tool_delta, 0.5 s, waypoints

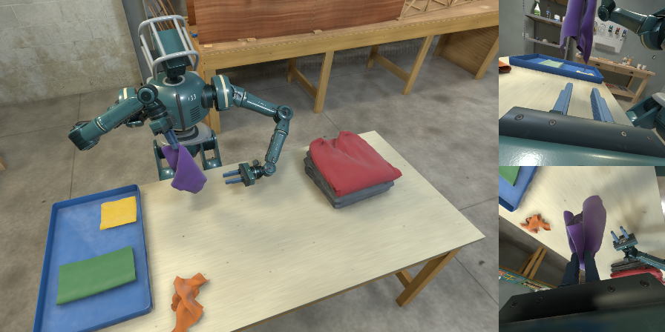R -280 741 869, 35 90 -26, 17 21 96, 11. L -103 1013 950, -95 -4 -32, -32 0 95, 35. Base. Camera 1938, 0 70 71, 100 0 0

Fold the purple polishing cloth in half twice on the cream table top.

R500500500500500500496 L513438582501528499500 B500500500
